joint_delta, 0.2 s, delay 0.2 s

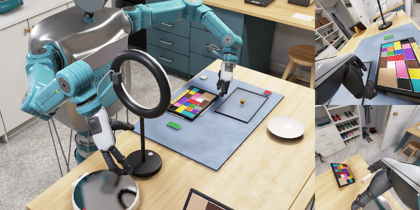R joints 103 43 -39 52 57 -102 71, 631 -432 329, 25 61 -75, 50 -75 -44, 96, tips 15 -12 123, 21 106 124, 4 106 125. L joints 100 69 -105 93 124 -51 -40, 486 312 47, -16 -14 -98, -62 79 -1, 20, tips 17 -22 107, 17 -71 108, 6 -44 74. Torso joints 283. Base. Camera 1173 -1025 1010, -50 66 -57, 80 60 -1

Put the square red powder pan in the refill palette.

R496500500501500502500500 L519484470376429578624501t500500500i500499500m500500500 T502 B500500500
